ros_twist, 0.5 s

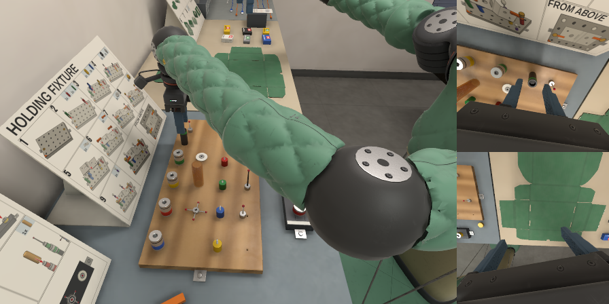R 528 -612 273, 0 0 -100, 0 -100 0, 110. L 784 -281 71, 0 0 -100, -26 -97 0, 42. Base. Camera 798 336 516, -17 -72 -67, -98 22 1

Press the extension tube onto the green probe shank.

right_twist: {linear: {x: 0.000, y: 0.000, z: 0.000}, angular: {x: 0.00, y: 0.00, z: 0.00}}
right_gripper: {position: 0.110}
left_twist: {linear: {x: 0.000, y: 0.001, z: -0.056}, angular: {x: 0.00, y: 0.00, z: 0.00}}
left_gripper: {position: 0.032}
cmd_vel: {linear: {x: 0.000, y: 0.000}, angular: {z: 0.000}}
